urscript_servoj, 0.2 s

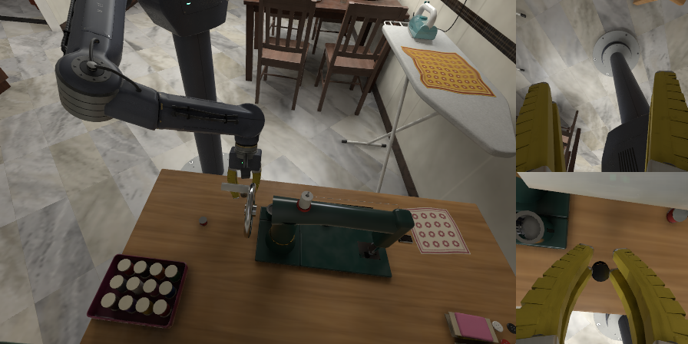R joints 74 42 -106 101 -156 93 -84, 589 -315 61, 22 -30 -93, -81 -59 0, 22. L joints 110 10 -78 117 -103 115 -136, 362 -49 493, 0 0 -100, -47 -88 0, 110. Camera 878 -619 698, -39 49 -78, 75 66 5
servoj([1.2876, 0.7323, -1.8490, 1.7572, -2.7160, 1.6269, -1.4633]) # right
rq_move(204) # right
servoj([1.9263, 0.1732, -1.3641, 2.0428, -1.8016, 2.0068, -2.3750]) # left
rq_move(0) # left

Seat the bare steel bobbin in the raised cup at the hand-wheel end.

servoj([1.3298, 0.6776, -1.8457, 1.6878, -2.6629, 1.5770, -1.5907]) # right
rq_move(219) # right
